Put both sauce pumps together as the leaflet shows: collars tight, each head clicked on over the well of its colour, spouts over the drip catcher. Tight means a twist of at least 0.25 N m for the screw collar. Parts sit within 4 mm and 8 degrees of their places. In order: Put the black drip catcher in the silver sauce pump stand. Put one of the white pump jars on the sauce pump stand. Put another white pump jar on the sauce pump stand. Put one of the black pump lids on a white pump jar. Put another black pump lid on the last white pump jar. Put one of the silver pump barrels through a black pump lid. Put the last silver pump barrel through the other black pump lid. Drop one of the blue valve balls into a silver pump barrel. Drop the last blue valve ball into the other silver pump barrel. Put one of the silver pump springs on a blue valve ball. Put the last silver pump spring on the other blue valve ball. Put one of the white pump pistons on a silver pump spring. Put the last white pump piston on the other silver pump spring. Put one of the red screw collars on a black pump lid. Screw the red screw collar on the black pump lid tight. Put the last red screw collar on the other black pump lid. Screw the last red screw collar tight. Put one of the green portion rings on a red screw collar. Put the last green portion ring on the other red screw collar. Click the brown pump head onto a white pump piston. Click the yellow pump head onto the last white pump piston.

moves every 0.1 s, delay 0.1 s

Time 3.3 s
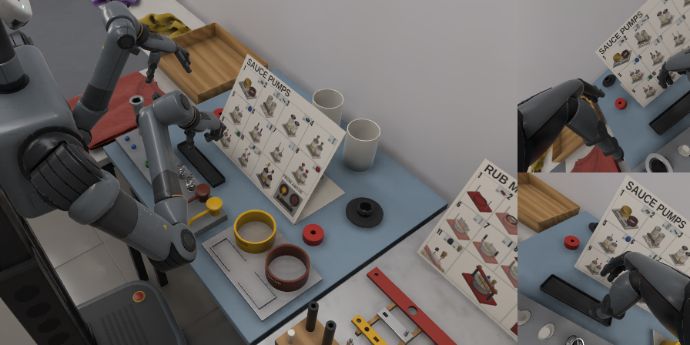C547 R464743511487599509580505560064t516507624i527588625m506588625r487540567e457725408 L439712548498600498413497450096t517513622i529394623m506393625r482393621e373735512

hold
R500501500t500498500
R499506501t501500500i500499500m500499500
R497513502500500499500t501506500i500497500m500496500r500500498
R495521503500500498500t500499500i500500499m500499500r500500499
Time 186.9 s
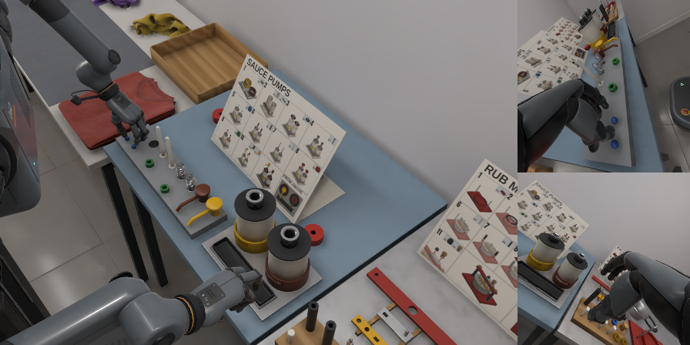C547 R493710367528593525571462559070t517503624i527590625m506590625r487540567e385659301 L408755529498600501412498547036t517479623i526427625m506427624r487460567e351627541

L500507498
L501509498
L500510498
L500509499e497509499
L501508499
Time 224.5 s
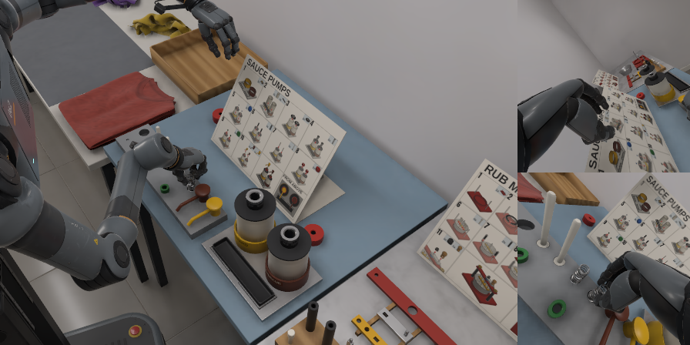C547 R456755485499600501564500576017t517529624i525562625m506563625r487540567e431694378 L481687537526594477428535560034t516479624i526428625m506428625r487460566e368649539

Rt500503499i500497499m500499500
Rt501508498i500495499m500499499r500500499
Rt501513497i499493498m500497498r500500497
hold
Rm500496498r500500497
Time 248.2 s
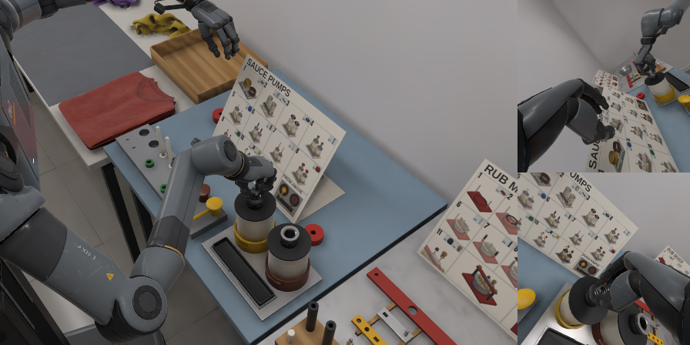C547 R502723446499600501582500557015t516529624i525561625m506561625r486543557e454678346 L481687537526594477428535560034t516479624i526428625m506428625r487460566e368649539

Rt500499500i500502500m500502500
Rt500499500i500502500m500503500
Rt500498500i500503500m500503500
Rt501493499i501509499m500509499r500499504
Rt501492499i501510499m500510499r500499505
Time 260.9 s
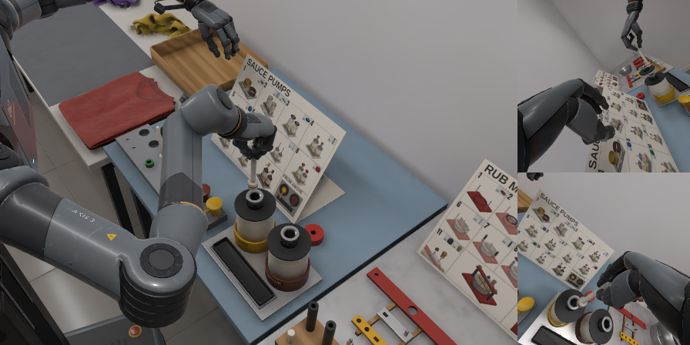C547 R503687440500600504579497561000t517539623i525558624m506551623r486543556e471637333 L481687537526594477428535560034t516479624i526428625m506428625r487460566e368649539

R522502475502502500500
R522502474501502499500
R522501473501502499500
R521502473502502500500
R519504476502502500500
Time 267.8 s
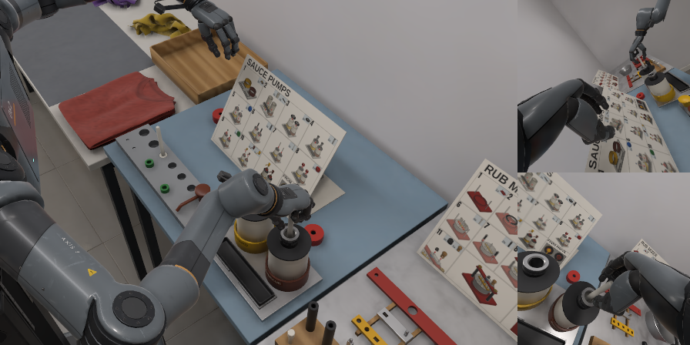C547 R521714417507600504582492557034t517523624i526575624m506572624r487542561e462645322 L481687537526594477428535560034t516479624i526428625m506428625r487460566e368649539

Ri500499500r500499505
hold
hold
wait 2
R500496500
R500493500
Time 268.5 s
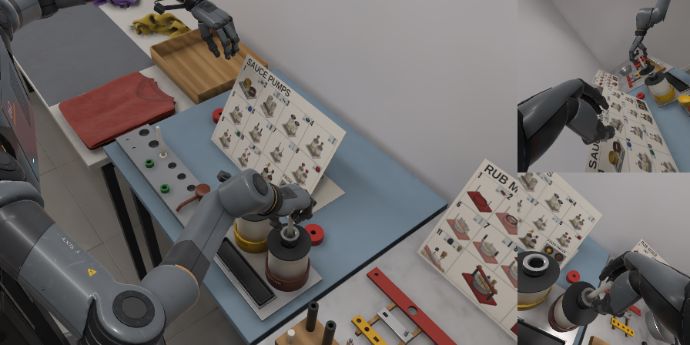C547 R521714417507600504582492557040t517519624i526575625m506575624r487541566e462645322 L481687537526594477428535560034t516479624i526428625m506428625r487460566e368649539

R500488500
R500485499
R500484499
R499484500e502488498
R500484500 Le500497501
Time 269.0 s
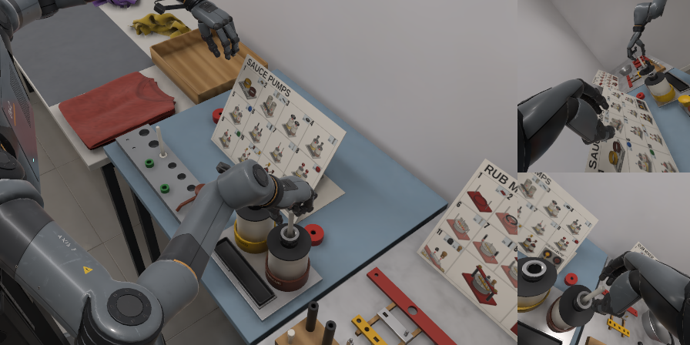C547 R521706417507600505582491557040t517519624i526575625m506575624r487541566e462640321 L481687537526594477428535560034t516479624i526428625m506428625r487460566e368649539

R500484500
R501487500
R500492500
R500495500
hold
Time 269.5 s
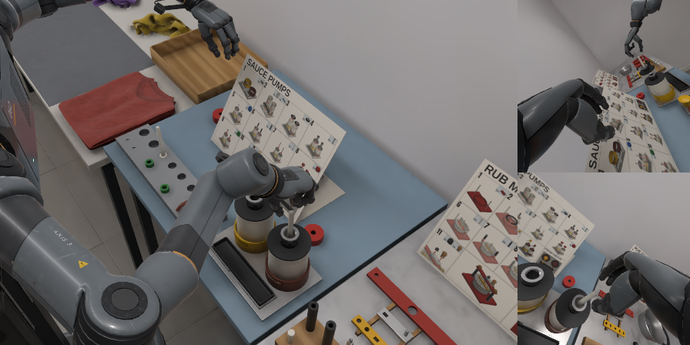C547 R521700417507600504582492557040t517519624i526575625m506575624r487541566e463636320 L481687537526594477428535560034t516479624i526428625m506428625r487460566e368648540

hold
hold
R493500508
R484500517500499501500
R475500526499497502500
R469499533498496502500
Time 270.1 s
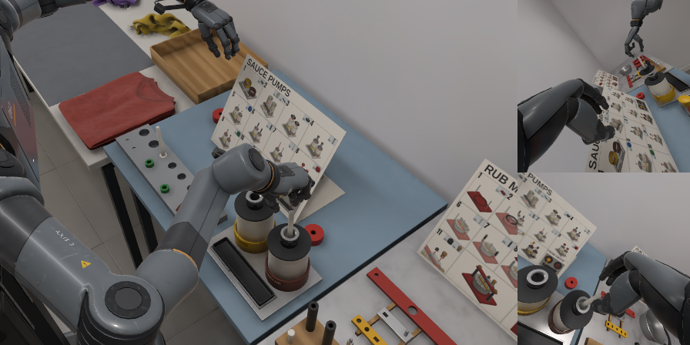C547 R517700422506600504581493558040t517519624i526575625m506575624r487541566e464638323 L481687537526594477428535560034t516479624i526428625m506428625r487460566e368648540

R466500536499496502500
R465500536499496503500e512511523
R466500535499496503500
R466500536499496502500
R467502537499496502500
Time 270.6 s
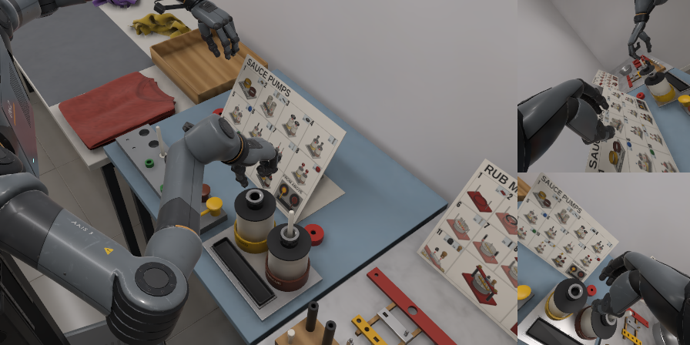C547 R498700440501600502577498564040t517519624i526575625m506575624r487541566e470646336 L481687537526594477428535560034t516479624i526428625m506428625r487460566e368648540

R467503539499496502500e511512536
R467506538499496501500
R468507537500495500500
R468509538501495500500
R468510539500495500500e501512539
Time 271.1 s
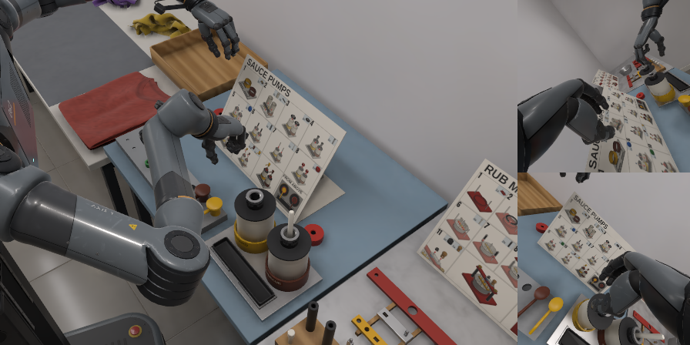C547 R481703461499600501571500570040t517519624i526575625m506575624r487541566e474653355 L481687537526594477428535560034t516479624i526428625m506428625r487460566e368648540

R468510538500495500500
R469509537500495500500
R469510537501495500500
R469510537501495500500e494508538
R468510537501495500500
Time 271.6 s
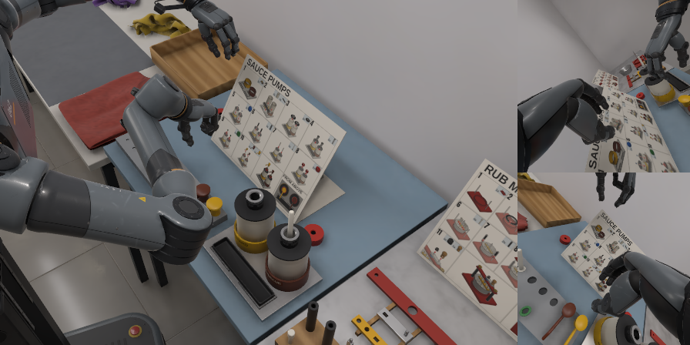C547 R464708481499600501565500576040t517519624i526575625m506575624r487541566e472659377 L481687537526594477428535560034t516479624i526428625m506428625r487460566e368648540

R468510537500495500500
R467511536500495500500
R468511536501495500500e483503537
R469511537501495500500
R469512537501495500500
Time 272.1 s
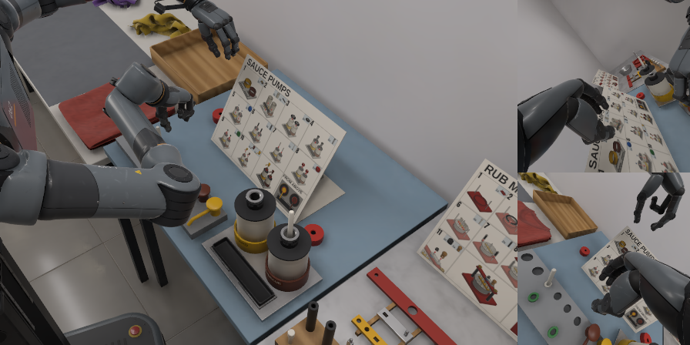C547 R447714501499600500557500582040t517519624i526575625m506575624r487541566e463661398 L481687537526594477428535560034t516479624i526428625m506428625r487460566e368648540

R468513538501495500500e478494538
R469514537501495500500e481482540
R478514526501496500500e486480531
R488514514e492486518
R496513505e496492509
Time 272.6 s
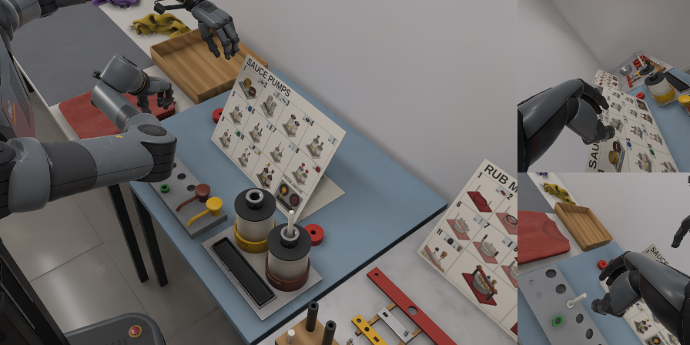C547 R432722518499600500550500586040t517519624i526575625m506575624r487541566e454655415 L481687538526594477428535560034t516479624i526428625m506428625r487460566e368648540

R499512500
R501512499
R500512499e497503502
R500510500
R499508500
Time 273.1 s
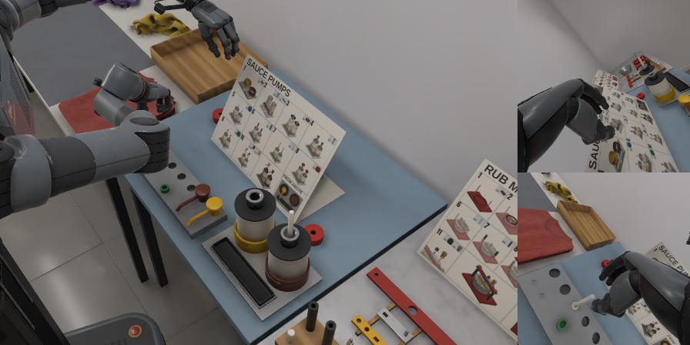C547 R432728519499600501551500586040t517519624i526575625m506575624r487541566e452655416 L481687537526594477428535560034t516479624i526428625m506428625r487460566e368648540

hold
hold
hold
hold
R500502500
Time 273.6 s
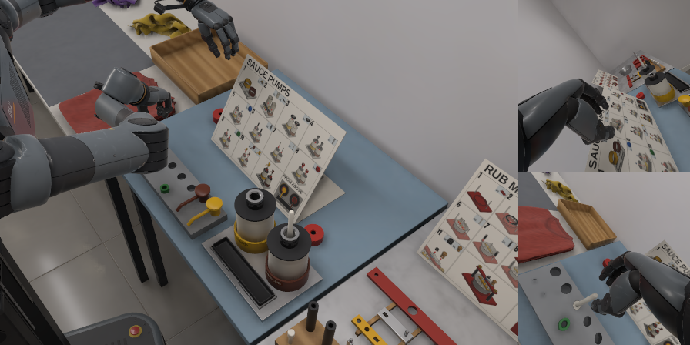C547 R432730519499600501551500586040t517519624i526575625m506575624r487541566e452656416 L481687537526594477428535560034t516479624i526428625m506428625r487460566e368648540

R500505499t500501499i500499500m500499500
R500508499
R500510500t500502500i500498500m500498501
R500511500t500503500i500499500m500499500
R500511500t500508499i500497499m500498499r500500498
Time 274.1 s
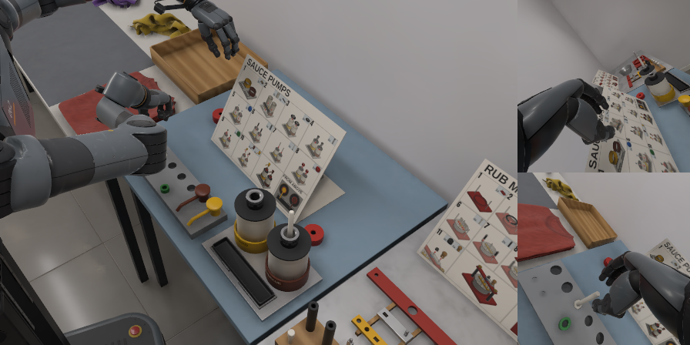C547 R432734519499600501551500586037t517520623i526574624m506574625r487541566e450658416 L481687537526594477428535560034t516479624i526428625m506428625r487460566e368648540

R500512500t499500500i500500501m500499500r500499500
R500512500t500504500i500498500m500497500r500500499
R501511499t500498501i500499501m500499501r500500501
R500511499t500502500i500498500m500499500
R500509500t500508498i500495499m500496499r500500499
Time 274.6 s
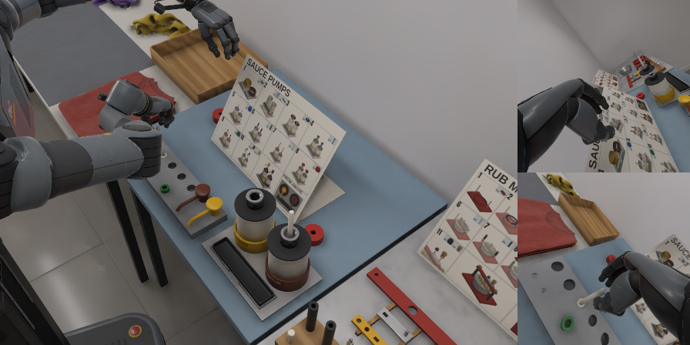C547 R432740519499600501550500586031t517524624i526572625m506571625r487540566e447661417 L481687537526594477428535560034t516479624i526428625m506428625r487460566e368648540

R500506500t500499500i500499500m500499500r500500501
hold
R500501499t500495501
hold
hold
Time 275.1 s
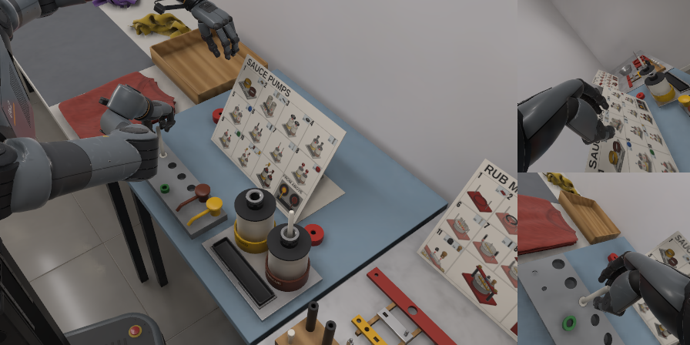C547 R432742519499600501551500586030t517523624i526570625m506570624r487540567e446662417 L481687537526594477428535560034t516479624i526428625m506428625r487460566e368648540

Rt500503500i500496500m500497500
Rt500505500i499494500m500495500
Rt500505500i499494500m500495500
Rt500505500i499494500m500495500
Rt500504500i499494500m500495500
Rt500504500i499493500m500495500
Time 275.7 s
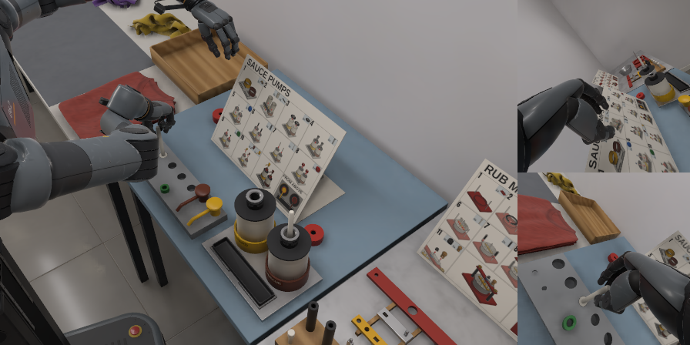C547 R432742519499600501551500586017t517529624i525563625m506564625r487540567e446662417 L481687537526594477428535560034t516479624i526428625m506428625r487460566e368648540

Rt500504500i499493499m500495500
Rt500504500i499493499m500495500
Rt500504500i499494500m500495500
Rt500499500i500499500m500495500
Rt500499500m500495500
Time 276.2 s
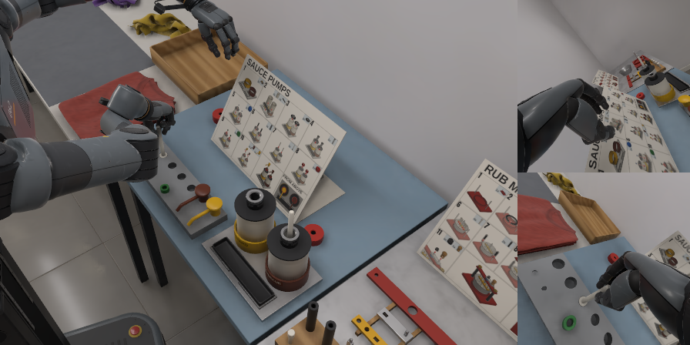C547 R432742519499600501551500586006t517533624i524555625m506557625r487540567e446662417 L481687537526594477428535560034t516479624i526428625m506428625r487460566e368648540

Rt501508498i500495498m500498498r500500499
Rt502517495i499492497m500496497r500500497
Rt501514496i499494498m500498498
Rt501513496i499493498m500495498r500500497
R500499500m500494497r500500497
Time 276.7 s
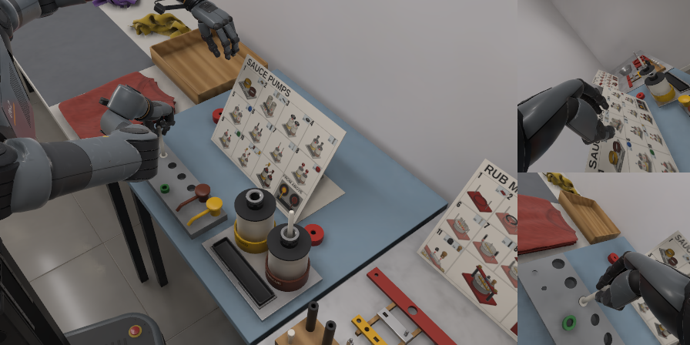C547 R432742519499600501551500586002t517535623i524553625m506555625r487540564e446662417 L481687537526594477428535560034t516479624i526428625m506428625r487460566e368648540

R500498500r500500497
R500496500r500500497
R500493500t502513496r500500497
R500490500
R500489500r500501497
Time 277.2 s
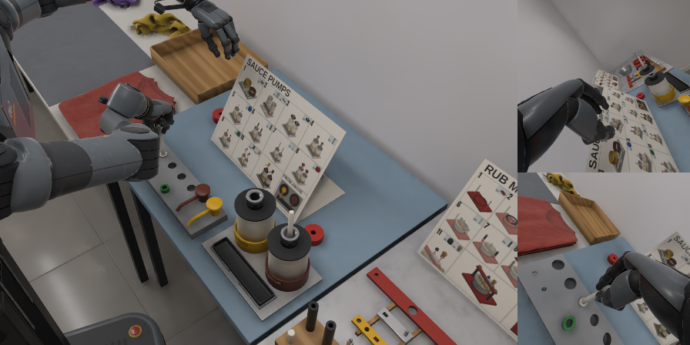C547 R432741519499600501551500586002t516535623i524552625m506555624r487540560e447661416 L481687537526594477428535560034t516479624i526428625m506428625r487460566e368648540

R500489499
R499489499
R500489499r500501499
R499491499
R500494500
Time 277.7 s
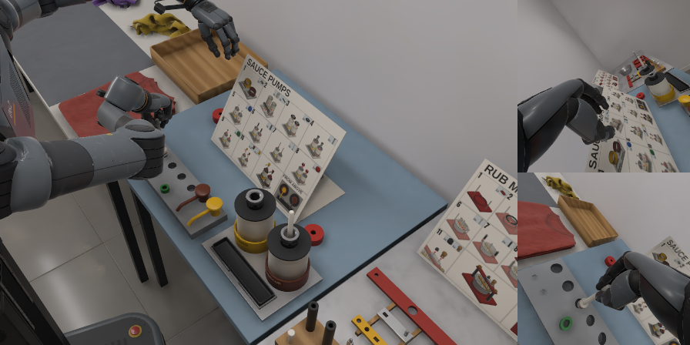C547 R432734519499600501551500586002t517535623i524552625m506555624r487542557e450659416 L481687537526594477428535560034t516479624i526428625m506428625r487460566e368648540

hold
R500499500
hold
hold
R503493497500501500500
R506484494
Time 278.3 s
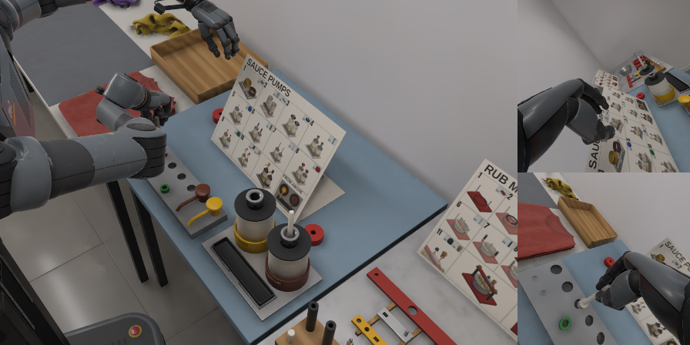C547 R432733519499600501551500586002t517535623i524552625m506555624r486542557e450659416 L481687537526594477428535560034t516479624i526428625m506428625r487460566e368648540

R510475490501502500500
R511469487501503501500
R512466486501504501500i499492497r500501500
R512464485501504501500t502515495i499491496e520486486
R513466484501504501500t502517494m500493497
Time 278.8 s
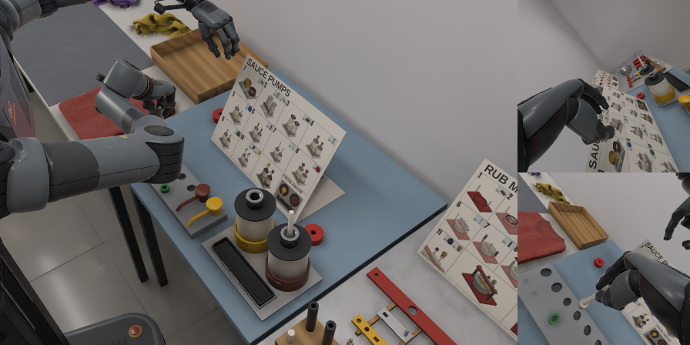C547 R438716512498600504556498583002t517535623i524552625m506555624r486543557e461653408 L481687537526594477428535560034t516479624i526428625m506428625r487460566e368648540

R515468482501504501500t503518494i499491496
R519472477501504500500m500492496
R524475473500505500500e520487474
R528481471499505500500
R530485470499505500500
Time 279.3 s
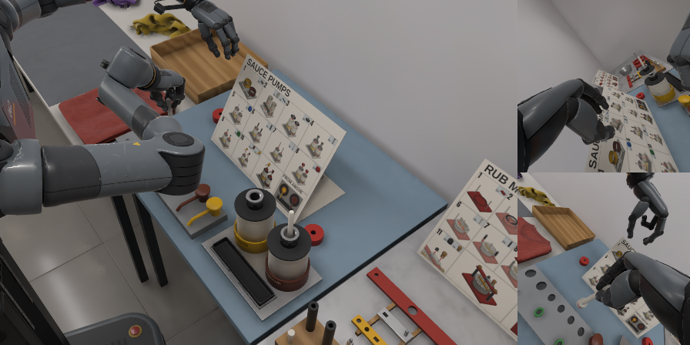C547 R449702500498600506562497578001t517536623i524551624m506555625r486543557e472647395 L481687537526594477428535560034t516479624i526428625m506428625r487460566e368648540

R530488469499506500500
R529490469500506500500e512492467
R529490468500505500500
R530490468499505500500
R530491468499505500500
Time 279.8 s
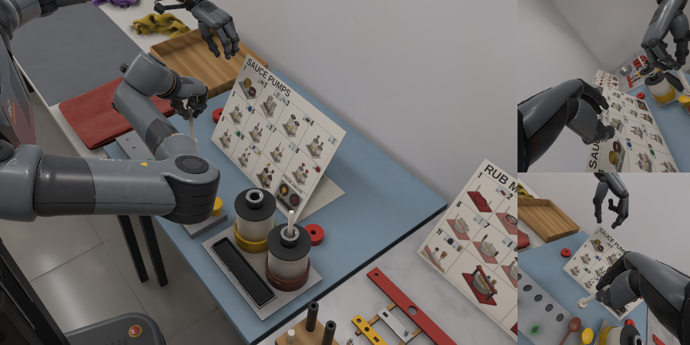C547 R465696483498600506570497571001t517536623i524551624m506555625r486543557e478644376 L481687537526594477428535560034t516479624i526428625m506428625r487460566e368648539

R530491469500506500500
R531490469500506500500e504488466
R531490469499505500500
R531490469499505500500
R530492470500505500500
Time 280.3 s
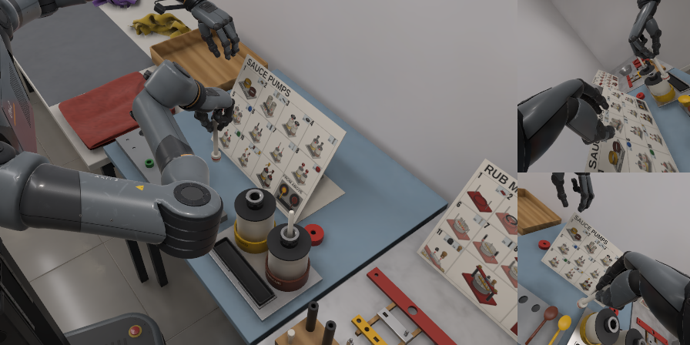C547 R482691466499600506577497564001t517536623i524551624m506555625r486543557e479639358 L481687537526594477428535560034t516479624i526428625m506428625r487460566e368648540

R529495473500504500500
R526497475500503500500
R524498476499503500500e496490478
R523499476499503500500
R523500477500503500500
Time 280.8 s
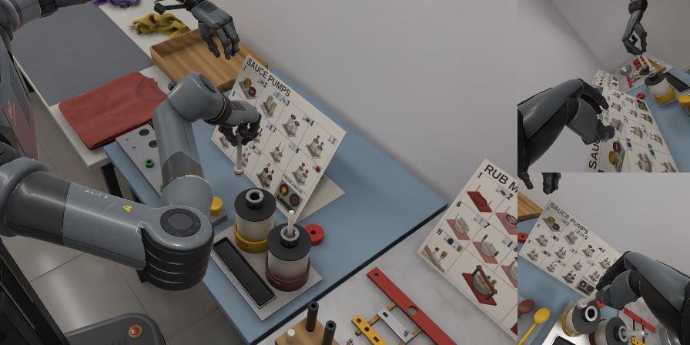C547 R496689453499600506581497559000t517536623i524551624m506555625r486543557e477634345 L481687537526594477428535560034t516479624i526428625m506428625r487460566e368648540

R522503479500503500500
R515505485
R507507492
R501508498
R500508500t501516494
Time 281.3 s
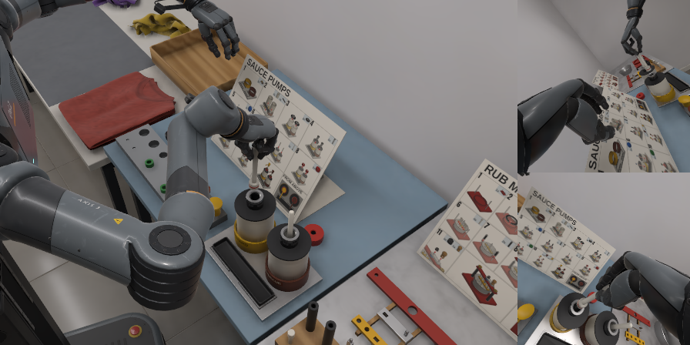C547 R502692446499600506582497557000t517536623i524551624m506555625r486543557e475635339 L481687537526594477428535560034t516479624i526428625m506428625r487460566e368648540

R499507500
R500505500
R500503500t501511497i500494498m500494497
hold
hold
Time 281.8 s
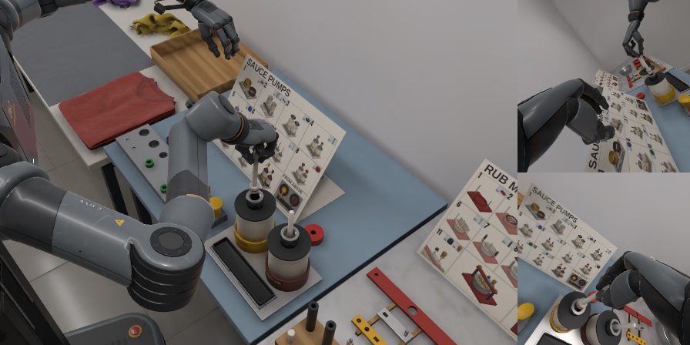C547 R502694446499600506582497557001t516536623i524551625m506556625r486543557e475636340 L481687537526594477428535560034t516479624i526428625m506428625r487460566e368648540

hold
R499502500
R498504500500500499500
R498505500499500498500
R498504500499500498500
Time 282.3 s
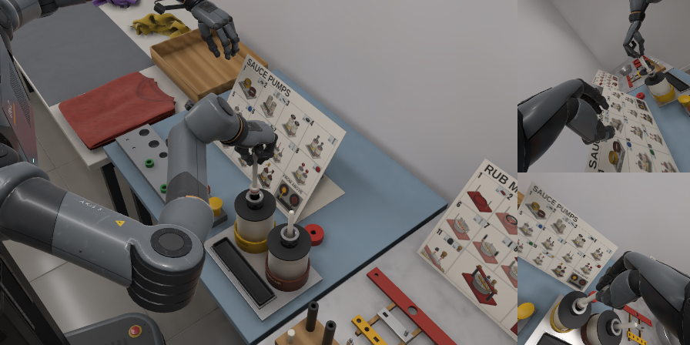C547 R502696446501600505582497557001t516536624i524551625m506556625r486543557e475637340 L481687537526594477428535560034t516479624i526428625m506428625r487460566e368648540

R499504500499500498500
R499505501500500498500
hold
R499501500
hold
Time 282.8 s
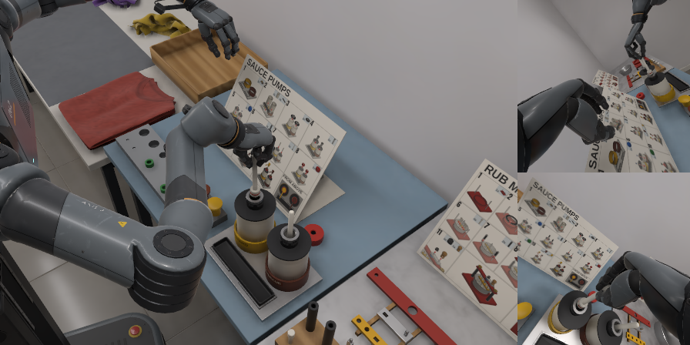C547 R501698447503600505582495557001t516536624i524551625m506556625r486543557e474639340 L481687537526594477428535560034t516479624i526428625m506428625r487460566e368648540

hold
R499500499499500500500
R499501499
R499502500e501497502
R500503500
R500503500
